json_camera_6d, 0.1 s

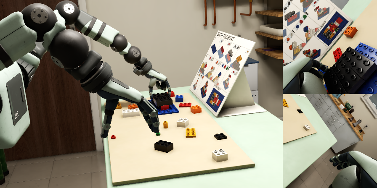R -25 71 785, 8 96 27, 97 -14 20, 81, tips 13 -10 103, 18 89 104, 3 89 105, -11 90 102. L 77 7 1574, 9 96 26, -99 12 -12, 39, tips 12 -4 104, 12 -75 105, 5 -37 52, -8 -36 47. Base. Camera 490, -8 -96 -27
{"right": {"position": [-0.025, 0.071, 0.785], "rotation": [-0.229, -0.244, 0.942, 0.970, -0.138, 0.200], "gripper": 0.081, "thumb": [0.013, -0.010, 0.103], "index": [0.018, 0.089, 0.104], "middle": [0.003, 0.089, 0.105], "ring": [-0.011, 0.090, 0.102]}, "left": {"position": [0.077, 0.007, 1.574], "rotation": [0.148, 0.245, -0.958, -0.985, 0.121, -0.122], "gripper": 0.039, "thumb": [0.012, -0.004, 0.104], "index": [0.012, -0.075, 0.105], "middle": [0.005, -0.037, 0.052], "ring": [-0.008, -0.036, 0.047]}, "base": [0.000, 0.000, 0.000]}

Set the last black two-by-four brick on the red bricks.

{"right": {"position": [-0.025, 0.071, 0.785], "rotation": [-0.229, -0.245, 0.942, 0.970, -0.138, 0.200], "gripper": 0.081, "thumb": [0.013, -0.010, 0.103], "index": [0.018, 0.089, 0.104], "middle": [0.003, 0.089, 0.105], "ring": [-0.011, 0.090, 0.102]}, "left": {"position": [0.077, 0.007, 1.573], "rotation": [0.148, 0.245, -0.958, -0.985, 0.121, -0.121], "gripper": 0.040, "thumb": [0.012, -0.003, 0.104], "index": [0.012, -0.076, 0.105], "middle": [0.005, -0.037, 0.052], "ring": [-0.008, -0.036, 0.047]}, "base": [0.000, 0.000, 0.000]}
